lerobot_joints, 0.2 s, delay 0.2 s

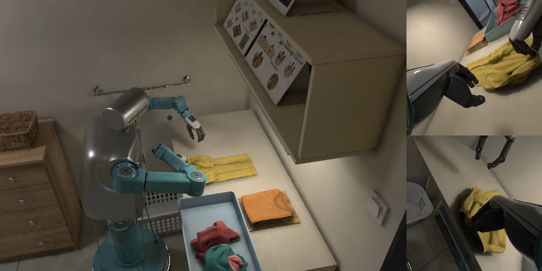R joints 89 7 -97 128 37 -95 94, 355 64 36, 0 0 -100, 90 44 0, 0, tips 14 42 126, 19 50 125, 5 49 126. L joints 48 65 -28 127 81 -65 -2, 470 221 118, 9 -11 -99, -64 76 -14, 34, tips 15 -23 125, 21 -71 125, 4 -71 125. Torso joints 208. Base. Camera 250 -1426 1378, 13 79 -60, 98 -18 -3
{"right_j1.pos": 89.0, "right_j2.pos": 6.6, "right_j3.pos": -96.8, "right_j4.pos": 127.8, "right_j5.pos": 37.4, "right_j6.pos": -94.8, "right_j7.pos": 93.5, "right_grip.pos": 0, "right_thumb_x.pos": 13.9, "right_thumb_y.pos": 42.0, "right_thumb_z.pos": 125.5, "right_index_x.pos": 19.2, "right_index_y.pos": 49.6, "right_index_z.pos": 125.2, "right_middle_x.pos": 4.7, "right_middle_y.pos": 48.9, "right_middle_z.pos": 126.1, "left_j1.pos": 48.4, "left_j2.pos": 65.0, "left_j3.pos": -28.1, "left_j4.pos": 126.6, "left_j5.pos": 80.8, "left_j6.pos": -64.8, "left_j7.pos": -2.0, "left_grip.pos": 35, "left_thumb_x.pos": 14.9, "left_thumb_y.pos": -22.6, "left_thumb_z.pos": 124.7, "left_index_x.pos": 21.1, "left_index_y.pos": -71.2, "left_index_z.pos": 125.4, "left_middle_x.pos": 4.3, "left_middle_y.pos": -71.2, "left_middle_z.pos": 125.4, "t1.pos": 208.0, "forward.pos": 0.0, "left.pos": 0.0, "turn_left.pos": 0.0}

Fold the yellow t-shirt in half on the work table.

{"right_j1.pos": 88.3, "right_j2.pos": 6.9, "right_j3.pos": -97.7, "right_j4.pos": 127.7, "right_j5.pos": 36.3, "right_j6.pos": -94.4, "right_j7.pos": 93.6, "right_grip.pos": 0, "right_thumb_x.pos": 17.0, "right_thumb_y.pos": 62.6, "right_thumb_z.pos": 118.1, "right_index_x.pos": 20.0, "right_index_y.pos": 36.3, "right_index_z.pos": 120.3, "right_middle_x.pos": 5.0, "right_middle_y.pos": 41.7, "right_middle_z.pos": 122.6, "left_j1.pos": 48.4, "left_j2.pos": 65.0, "left_j3.pos": -28.1, "left_j4.pos": 126.6, "left_j5.pos": 80.8, "left_j6.pos": -64.8, "left_j7.pos": -2.0, "left_grip.pos": 35, "left_thumb_x.pos": 15.0, "left_thumb_y.pos": -22.4, "left_thumb_z.pos": 124.7, "left_index_x.pos": 21.1, "left_index_y.pos": -71.6, "left_index_z.pos": 125.4, "left_middle_x.pos": 4.3, "left_middle_y.pos": -71.3, "left_middle_z.pos": 125.4, "t1.pos": 208.0, "forward.pos": 0.1, "left.pos": 0.0, "turn_left.pos": 0.0}
